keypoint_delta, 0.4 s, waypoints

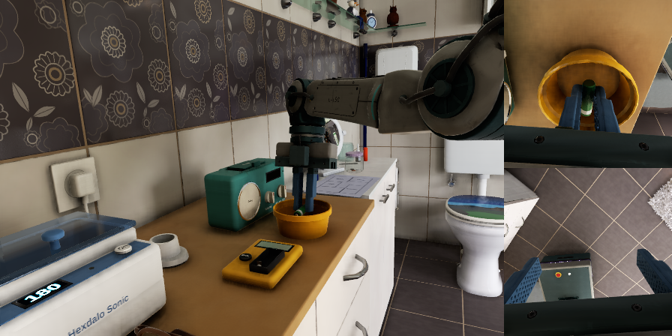R 630 23 896, 0 100 0, 96 0 28, 110. L 87 218 669, -11 98 -19, 87 0 -50, 13. Camera 267, -1 20 98, 100 6 0

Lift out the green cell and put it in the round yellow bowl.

R500500500 L500527500495500502503499498
